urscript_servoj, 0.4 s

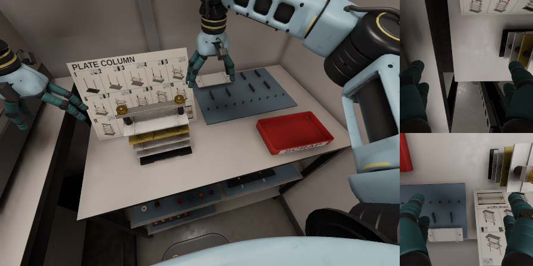R joints 106 30 -93 74 -78 99 135, 548 -155 270, 0 0 -100, 0 100 0, 112, tips 19 -66 131, 19 66 131, -19 66 131, -19 -66 131. L joints 112 55 -99 93 -77 98 -51, 495 277 262, 0 0 -100, 0 -100 0, 112, tips 19 66 131, 19 -66 131, -19 -66 131, -19 66 131. Torso joints 763. Base. Camera 126 -17 574, 58 -14 -80, -24 -97 0
servoj([1.8535, 0.5191, -1.6223, 1.2935, -1.3596, 1.7215, 2.3549]) # right
rq_move(0) # right
set_thumb([0.019, -0.066, 0.131]) # right
set_index([0.019, 0.066, 0.131]) # right
set_middle([-0.019, 0.066, 0.131]) # right
set_ring([-0.019, -0.066, 0.131]) # right
servoj([1.9542, 0.9521, -1.7290, 1.6316, -1.3419, 1.7108, -0.8921]) # left
rq_move(0) # left
set_thumb([0.019, 0.066, 0.131]) # left
set_index([0.019, -0.066, 0.131]) # left
set_middle([-0.019, -0.066, 0.131]) # left
set_ring([-0.019, 0.066, 0.131]) # left
set_torso([0.763])
set_base([0.000, 0.000, 0.0000])

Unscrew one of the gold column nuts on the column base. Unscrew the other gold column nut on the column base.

servoj([1.8567, 0.5138, -1.6213, 1.2972, -1.3555, 1.7240, 2.3820]) # right
rq_move(45) # right
set_thumb([0.019, -0.054, 0.131]) # right
set_index([0.019, 0.054, 0.131]) # right
set_middle([-0.019, 0.054, 0.131]) # right
set_ring([-0.019, -0.054, 0.131]) # right
servoj([1.9515, 0.9206, -1.7221, 1.6169, -1.3352, 1.7120, -0.9096]) # left
rq_move(44) # left
set_thumb([0.019, 0.054, 0.131]) # left
set_index([0.019, -0.054, 0.131]) # left
set_middle([-0.019, -0.054, 0.131]) # left
set_ring([-0.019, 0.054, 0.131]) # left
